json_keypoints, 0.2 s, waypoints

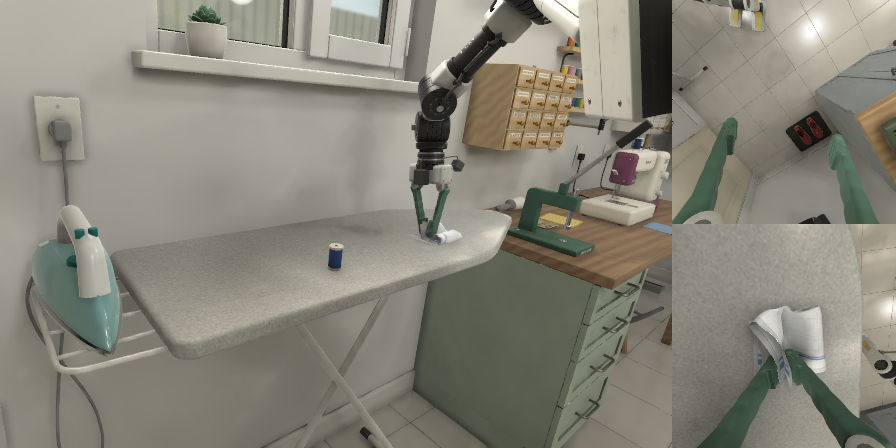R 247 -791 902, -11 10 -99, -71 68 15, 2. L 508 401 1149, 0 0 -100, 0 100 0, 124. Camera 405 237 1222, 7 -95 -31, -99 -10 9
{"right": {"points": [260.2, -802.9, 1020.6, 255.2, -797.9, 900.3, 239.7, -783.1, 903.5]}, "left": {"points": [507.8, 401.0, 1269.3, 507.7, 473.0, 1149.3, 507.8, 329.0, 1149.3]}}

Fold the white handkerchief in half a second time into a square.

{"right": {"points": [258.9, -801.3, 1021.5, 265.6, -808.0, 900.3, 237.0, -780.5, 903.7]}, "left": {"points": [507.5, 401.2, 1269.4, 507.4, 473.2, 1149.4, 507.5, 329.2, 1149.4]}}
